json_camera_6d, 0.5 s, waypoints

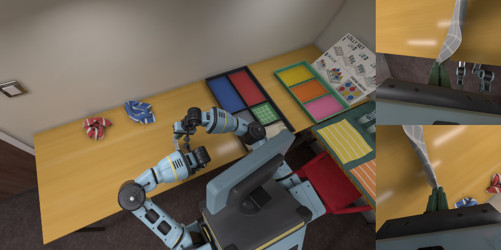R -57 66 1065, -42 50 76, -89 -8 -45, 2. L -30 235 981, -41 49 77, 90 7 43, 2. Base. Camera 1943, 4 -46 -89
{"right": {"position": [-0.057, 0.066, 1.065], "rotation": [0.165, 0.862, -0.480, -0.891, -0.078, -0.446], "gripper": 0.002}, "left": {"position": [-0.030, 0.235, 0.981], "rotation": [-0.160, -0.871, 0.465, 0.899, 0.066, 0.433], "gripper": 0.002}, "base": [0.000, 0.000, 0.000]}

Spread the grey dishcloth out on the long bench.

{"right": {"position": [-0.103, 0.087, 1.052], "rotation": [0.388, 0.824, -0.412, -0.803, 0.083, -0.590], "gripper": 0.000}, "left": {"position": [-0.024, 0.255, 0.970], "rotation": [-0.389, -0.822, 0.415, 0.804, -0.083, 0.589], "gripper": 0.000}, "base": [0.000, 0.000, 0.000]}
